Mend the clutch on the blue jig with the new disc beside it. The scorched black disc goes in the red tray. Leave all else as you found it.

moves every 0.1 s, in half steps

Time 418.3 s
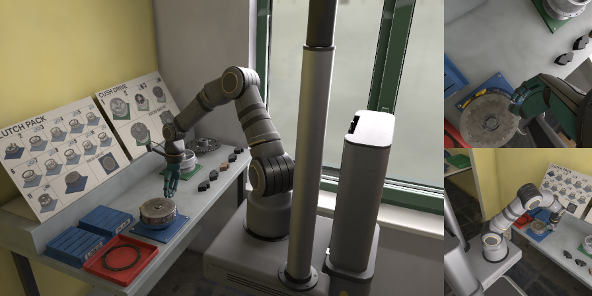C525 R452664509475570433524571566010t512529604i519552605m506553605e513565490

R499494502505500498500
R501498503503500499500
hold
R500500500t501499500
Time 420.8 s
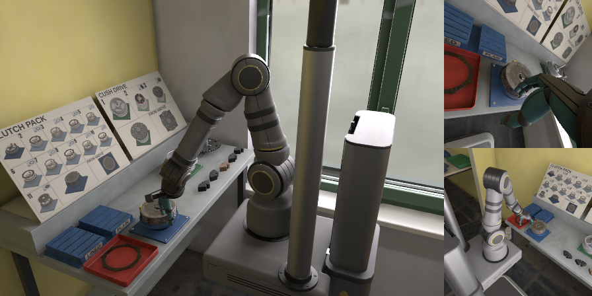C525 R459663472503600493460507591055t513505604i520573606m505573605e518551456

R502530488
R501520498
R500512500
hold
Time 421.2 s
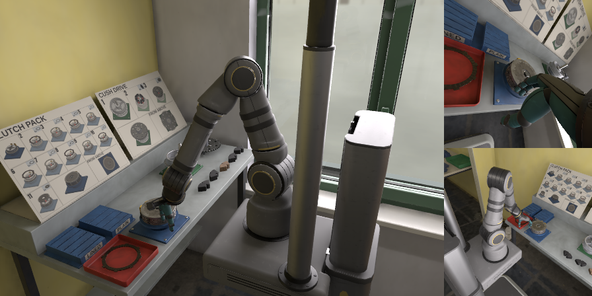C525 R459666471502600494459507591055t513505604i520573606m505573605e514552458

R499502502
hold
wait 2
R499500504e497500509
R497500508e496502511
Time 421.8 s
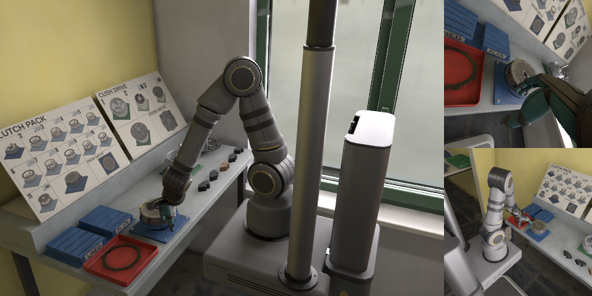C525 R459666471502600494459507591055t513505604i520573606m505573605e513552459

R495502509
R495502509
R495500507
R498500506
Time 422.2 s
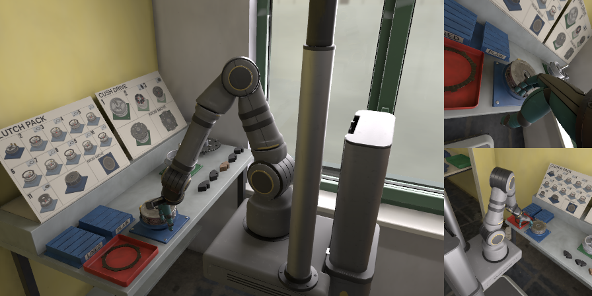C525 R458666472502600494459507591055t513505604i520573606m505573605e513552460

R498500506
R498500506
R498500506
hold
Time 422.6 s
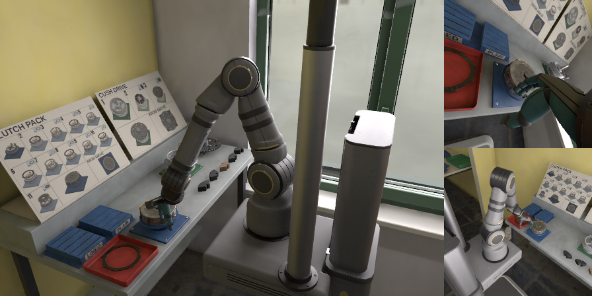C525 R458666473502600494459507591055t513505604i520573606m505573605e512552461

R499500504
hold
Rm500501500
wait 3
R505492493
R509482486m500501500
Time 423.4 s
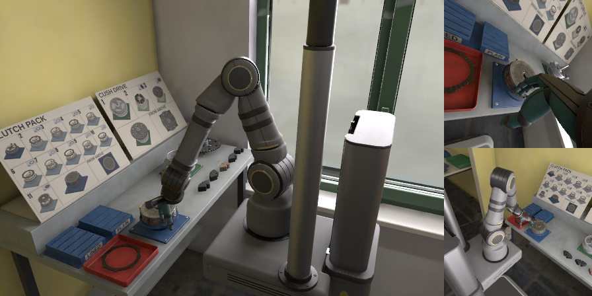C525 R458666473502600494459507591055t513505604i520573606m505573605e513552461

R511462481
R511442481
R511424481
R510410482
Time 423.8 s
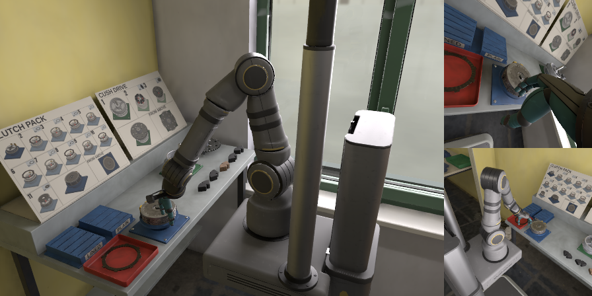C525 R459658470502600494459506591056t513505604i520573606m505574605e522549453

R510404482
R508402482
R508416484
R505434485
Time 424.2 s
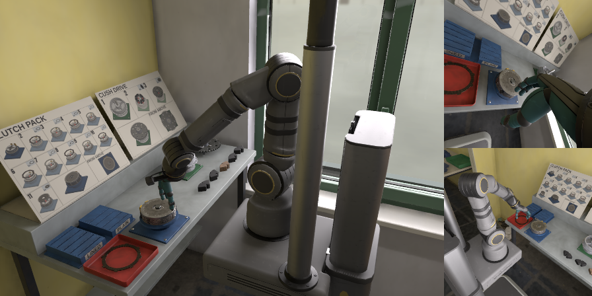C525 R461643467502600494459506591056t513505604i520573606m505574605e538549442

R503460492
hold
hold
R499498502
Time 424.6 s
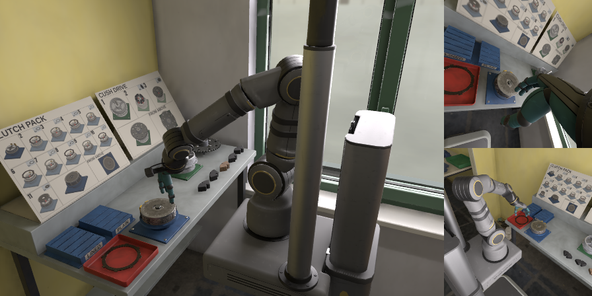C525 R462638465502600494459507591056t513505604i520573606m505574605e542550440

hold
hold
hold
hold
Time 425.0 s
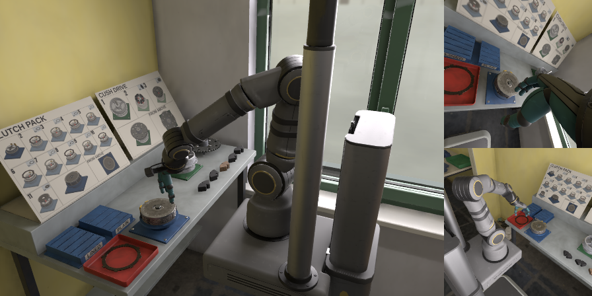C525 R462638465503600494459507591056t513505604i520573606m505574605e542550440

R499500504
hold
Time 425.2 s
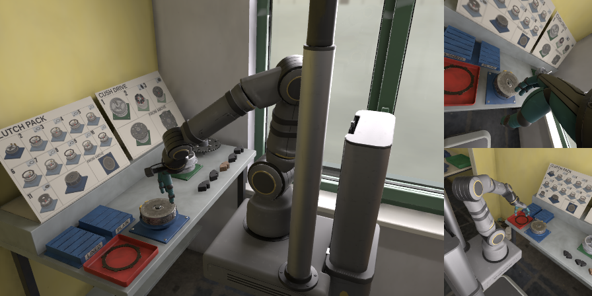C525 R462638465502600494459507591056t513505604i520573606m505574605e542550440

hold
R499500504
done
